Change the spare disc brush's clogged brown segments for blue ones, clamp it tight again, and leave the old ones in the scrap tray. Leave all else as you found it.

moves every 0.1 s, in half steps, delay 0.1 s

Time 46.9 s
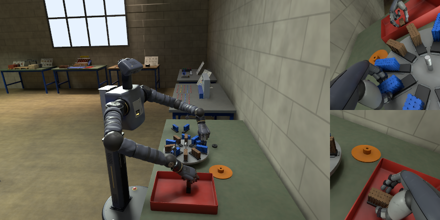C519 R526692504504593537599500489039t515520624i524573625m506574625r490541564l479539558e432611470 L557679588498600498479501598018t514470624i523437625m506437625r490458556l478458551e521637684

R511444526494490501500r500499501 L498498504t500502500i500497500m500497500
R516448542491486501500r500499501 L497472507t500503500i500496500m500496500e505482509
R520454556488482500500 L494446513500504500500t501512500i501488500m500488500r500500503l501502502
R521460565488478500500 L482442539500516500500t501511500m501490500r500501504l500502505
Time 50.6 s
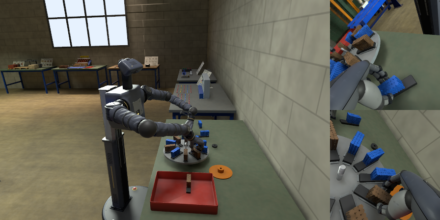C519 R543680557500600500587500550021t515529625i524564626m506564626r490540566l479539560e471604489 L535695646500600500553500585021t515472624i524435625m506435625r490460566l479461559e498627720

Rt502515495i499493497m499494497r500500498l500501498 L500500500t500502500i500504500m500499500
Rt503530488i498487495m499488494r500500497l501500497 Lt501493498m499504498
Rt504536483i497482493m499483492l501500497 Lt502479492i498510497m499512495r500500497l500500498
Rt504534484r500500497l501500497 Lt504465485i497515494m499518492l501500497
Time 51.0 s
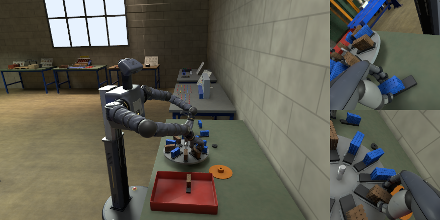C519 R543680557500600500587500550018t515531623i524564625m506564625r490540563l479539557e471604489 L535695646500600500553500585020t515471624i524437626m506436625r490460566l478461559e498627720

Rt504534484i497480493m499482492r500500497 Lt505464483i497517493m499518492r500500497
R500496500l500500498 L500496500t504464483i498519492m499519491r500500497l501499498
R501482497r500500497l500500498 L500474500r500500497l501500498
R499466491500502500500l500500498 L502448499r500500497l500500498
